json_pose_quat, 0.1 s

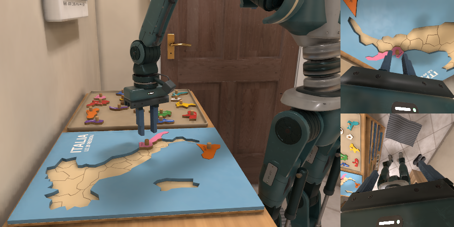R 332 -120 386, 0 0 -100, 0 -100 0, 110. L 144 561 64, 0 0 -100, 6 100 0, 27. Base. Camera -531 973 375, 77 -55 -32, -59 -81 0
{"right": {"position": [0.332, -0.120, 0.386], "rotation": [0.000, -1.000, 0.000, 0.000], "gripper": 0.110}, "left": {"position": [0.144, 0.561, 0.064], "rotation": [0.002, -0.031, -1.000, 0.002], "gripper": 0.027}, "base": [0.000, 0.000, 0.000]}

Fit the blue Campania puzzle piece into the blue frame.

{"left": {"position": [0.146, 0.560, 0.079], "rotation": [0.001, -0.032, -0.999, 0.002]}}
